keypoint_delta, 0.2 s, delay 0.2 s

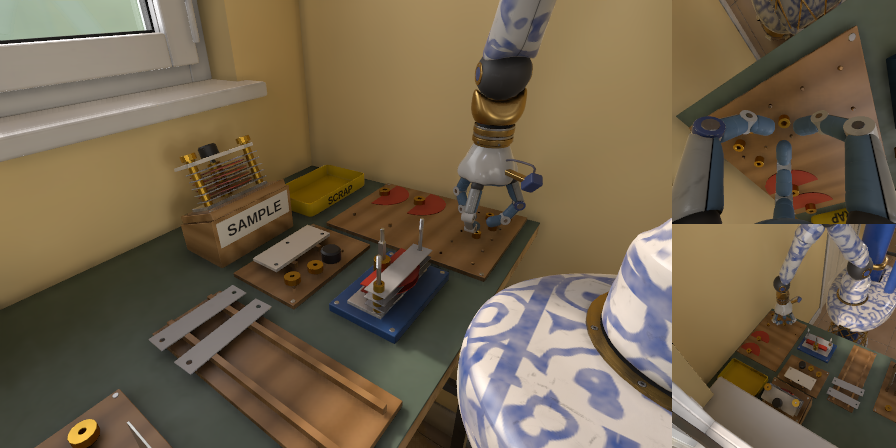R 235 340 579, 0 100 0, -99 0 14, 24, tips 0 -20 132, 17 10 132, -17 10 133. Base. Camera 365, -2 49 87, 100 5 0

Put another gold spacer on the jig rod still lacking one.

R499523500495499501507499499t500504500i497499500m504498500 B500500500
